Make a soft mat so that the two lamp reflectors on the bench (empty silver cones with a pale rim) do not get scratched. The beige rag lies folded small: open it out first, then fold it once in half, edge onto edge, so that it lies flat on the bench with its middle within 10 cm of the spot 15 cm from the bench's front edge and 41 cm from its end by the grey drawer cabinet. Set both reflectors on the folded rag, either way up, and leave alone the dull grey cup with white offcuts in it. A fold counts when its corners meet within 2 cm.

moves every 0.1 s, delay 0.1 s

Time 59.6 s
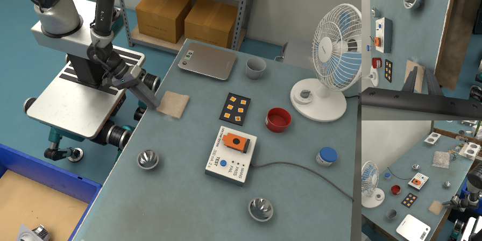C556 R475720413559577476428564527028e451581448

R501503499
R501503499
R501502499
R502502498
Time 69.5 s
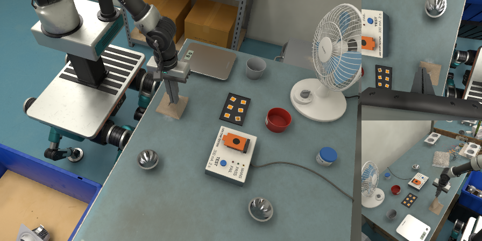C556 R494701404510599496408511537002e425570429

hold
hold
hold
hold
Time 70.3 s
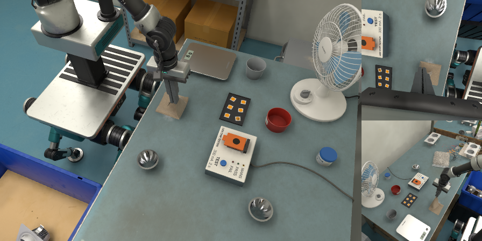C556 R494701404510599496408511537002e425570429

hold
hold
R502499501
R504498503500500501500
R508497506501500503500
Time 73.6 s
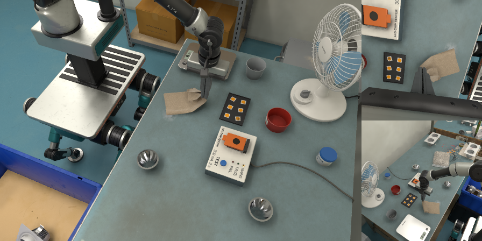C556 R521708415499600500407499536002e447590431

hold
hold
hold
hold
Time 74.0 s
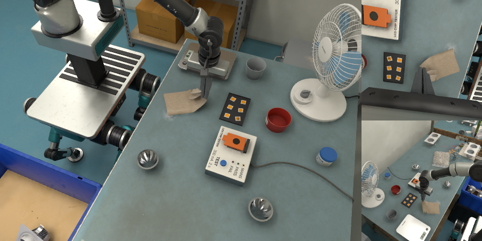C556 R521708415499600500407499536002e447590431

R501501501
R503503503500499500500
R505506505500497500500
R507507507500495500500
R509509509500494500500
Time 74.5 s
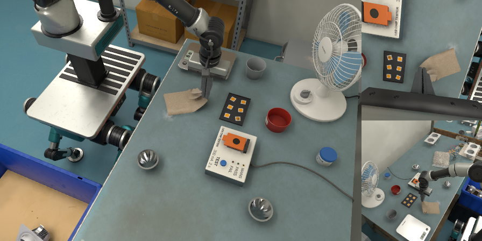C556 R522709416499600499406499534002e448590431

R510510510500493500500
R511511510500493500500
R512511509500492500500
R512512508500492500500
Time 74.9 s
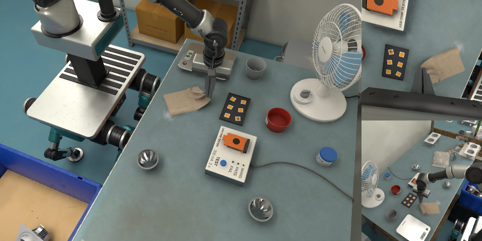C556 R525712420499600499404499527002e451594432

R512513507500493500500
R512513507500493500500
R512513506500494500500
R511512506500494500500
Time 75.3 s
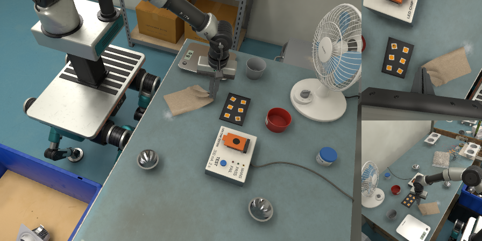C556 R530717422499600500402499518002e454599433

R509511505500495499500
R507509504500496499500
R505507503500497499500
R503504501500498500500
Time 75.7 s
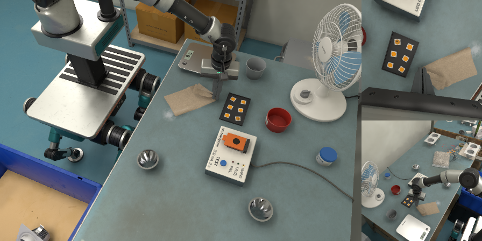C556 R533720424500600499401500513002e457603433

R501502501
hold
hold
hold
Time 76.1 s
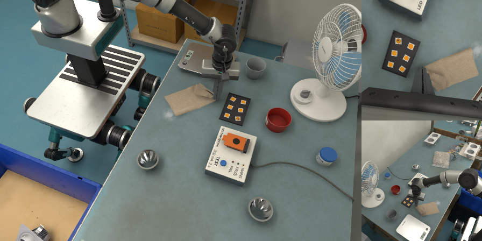C556 R533721424500600499401500511002e458604434

hold
hold
hold
hold
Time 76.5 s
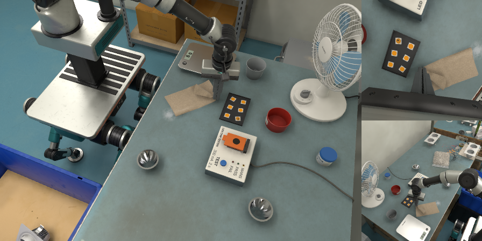C556 R533721424500600499401500511002e458604434

hold
R499501498500501500500
R498501496500503500500
R497502492500506500500
R497502489500508500500
R496502486500510500500
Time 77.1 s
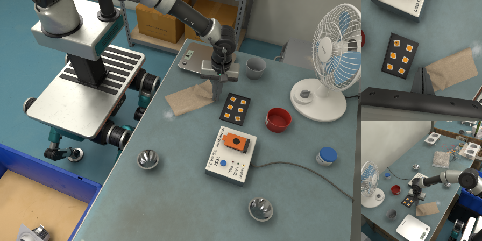C556 R533721423500600500401500515002e457604433

R496503485500512500500
R495502484500513500500
R495502483500513500500
R495501483500513500500
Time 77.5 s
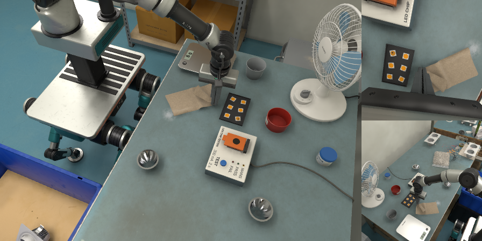C556 R531722417499600500404500530002e457605432

R494501483500513500500
R494501483500513500500
R494500482500512500500
R494499483500512500500
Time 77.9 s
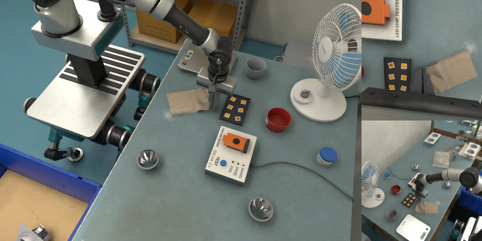C556 R529723412499600500409499542002e456605430

R494499483500512500500
R494499483500513500500
R495500482500513500500e496503492
R495501483500513500500
